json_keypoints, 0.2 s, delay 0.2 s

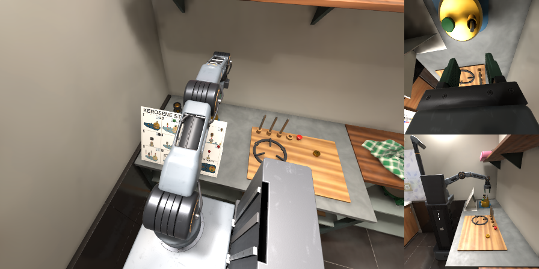R 67 -624 251, 0 0 -100, 2 -100 0, 52. Base. Head -75 52. Camera -40 94 836, 16 -59 -79, -97 -26 0
{"arm": {"points": [66.7, -624.3, 371.2, 66.0, -588.1, 251.2, 67.2, -660.5, 251.2]}, "base": [0.0, 0.0, 0.000], "head": [-1.307, 0.909]}

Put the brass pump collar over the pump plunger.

{"arm": {"points": [66.0, -624.3, 371.2, 65.7, -588.1, 251.2, 66.8, -660.5, 251.2]}, "base": [-93.1, 0.0, 0.000], "head": [-1.306, 0.909]}
